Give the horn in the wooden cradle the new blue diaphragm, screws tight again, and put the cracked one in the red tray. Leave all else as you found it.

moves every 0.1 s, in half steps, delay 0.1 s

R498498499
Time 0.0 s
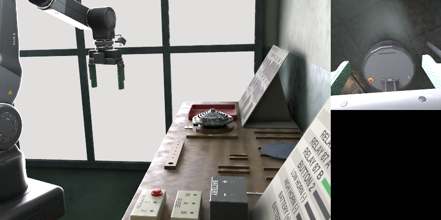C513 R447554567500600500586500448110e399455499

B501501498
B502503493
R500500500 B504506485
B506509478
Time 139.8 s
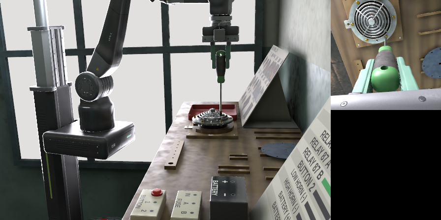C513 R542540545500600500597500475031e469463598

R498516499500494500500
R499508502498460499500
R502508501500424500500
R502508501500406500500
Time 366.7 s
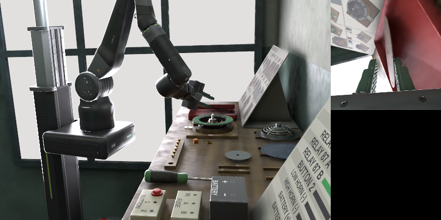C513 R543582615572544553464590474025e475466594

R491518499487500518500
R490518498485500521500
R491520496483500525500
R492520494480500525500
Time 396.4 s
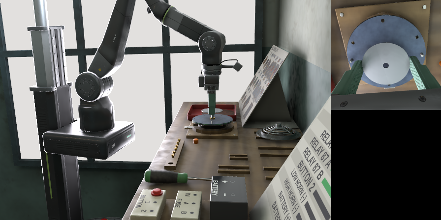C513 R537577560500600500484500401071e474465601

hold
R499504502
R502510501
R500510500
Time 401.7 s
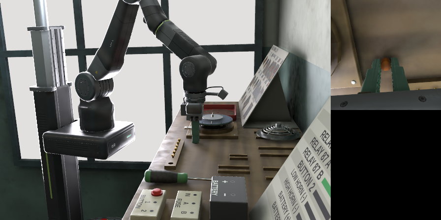C513 R520594530500600500484500401015e477472582

hold
R499486502
R501470506
R510448521
R520432541
R531428560
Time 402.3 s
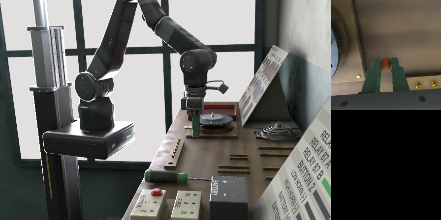C513 R522586533500600500484500401015e473467588

R539432573
R547446584
R552462587
R546480578
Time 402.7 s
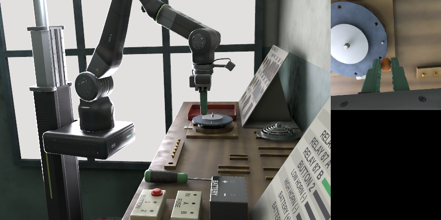C513 R531573550500600499484499401015e470463599

R532492559
R516502530
R504506508
hold
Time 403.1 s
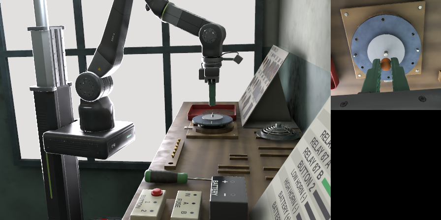C513 R538571560500600500484500401015e472463602

R497500501
hold
hold
R497510501
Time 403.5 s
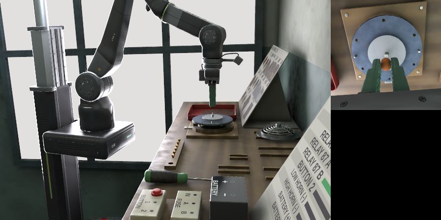C513 R538572560500600500484500401015e472463602

R496520499
R497520498
R497518498
R498514499
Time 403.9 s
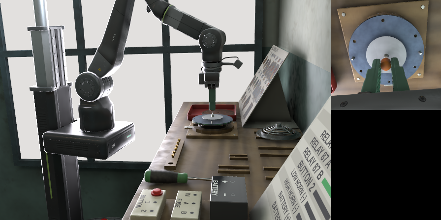C513 R537576560500600500484500401015e474464601

R500510500
R499510502
R497510501
hold
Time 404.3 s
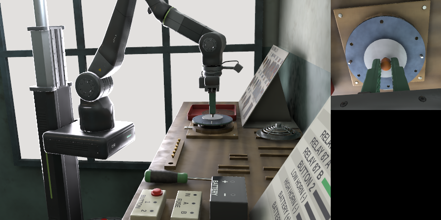C513 R537579560500600500484500401015e475465600

hold
hold
R499500502
hold
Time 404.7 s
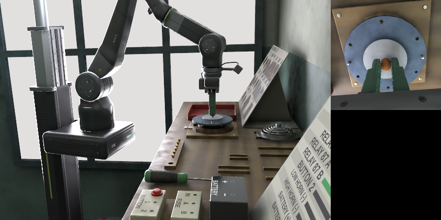C513 R537579560500600500484500401015e475465600

hold
hold
R497502501
R497504501
R500508500
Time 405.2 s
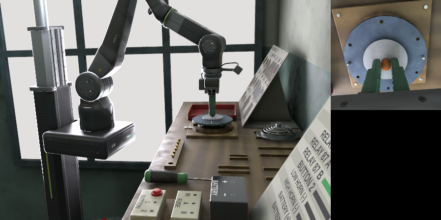C513 R537580560500600500484500401015e476465600

R500508500
R499510502
R499512502
hold
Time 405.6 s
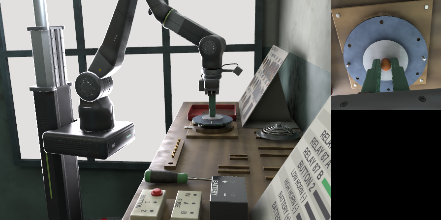C513 R537581560500600500484500401015e476466600

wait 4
R498506499
R498502499
R500500500
R500498500
hold
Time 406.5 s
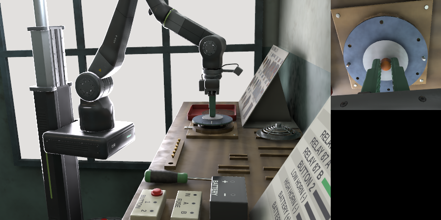C513 R537581560500600500484500401015e476466600

hold
hold
hold
hold
R497500501
R497502501500500500515
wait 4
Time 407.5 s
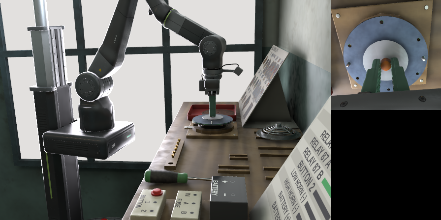C513 R537581559500600500484500401030e476466600

R497500501
hold
hold
hold
R499476502
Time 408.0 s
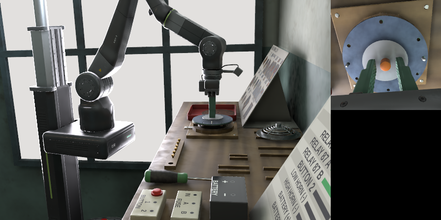C513 R537581559500600500484500401030e476466600

R504456498498500499505
R530462489
R560480476
R589494467
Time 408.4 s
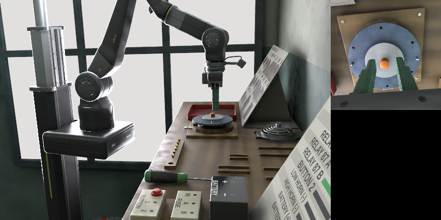C513 R544574557500600499484499401030e478467599

R607500462500500500505
R613504459501500498497
R609508459
R602514459
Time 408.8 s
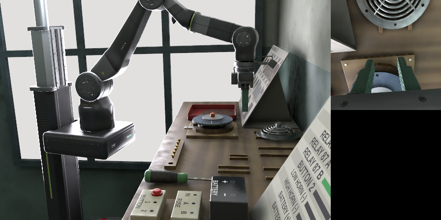C513 R569575548500600500484500401035e495481593

R598516461
R582518467
R560518476
R532514488
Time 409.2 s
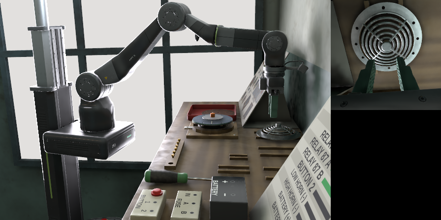C513 R587579540500600500484500401032e510500587

R509510497
hold
hold
hold
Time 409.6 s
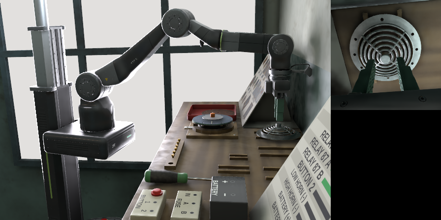C513 R589580540500600500484500401032e511501587

R499512502
R499526502
R498526503
R497518501500500500478
R497508501
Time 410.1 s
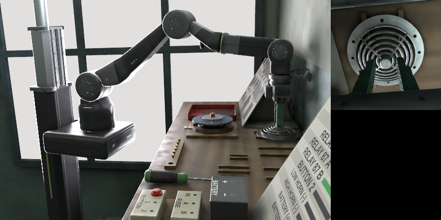C513 R589585540500600500484500401032e512503586

hold
hold
hold
hold
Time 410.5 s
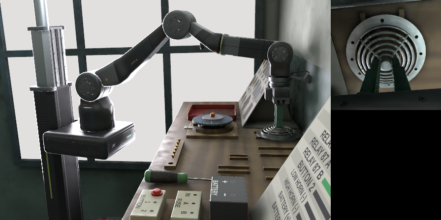C513 R589586540500600500484500401016e512503586

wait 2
R498474499
R493450500
R465442508
R433448517
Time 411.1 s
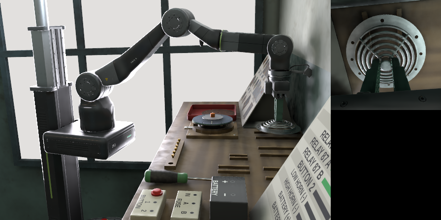C513 R586578541500600500484500401016e508497587

R408454521
R392462525
R389470537
R392476547
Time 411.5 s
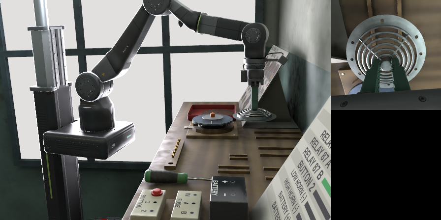C513 R564570546501600500484500401016e490477593

R393482552
R396490552
R410498545
R432506538
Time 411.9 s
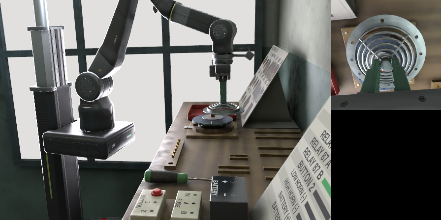C513 R541568557501600500484500401016e473464601

R465510522
R490508508
R499504502
hold
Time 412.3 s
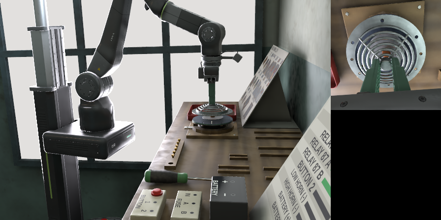C513 R537570560500600500484500401016e471463602

R497498501
hold
R497500501
R498508499
R498516499
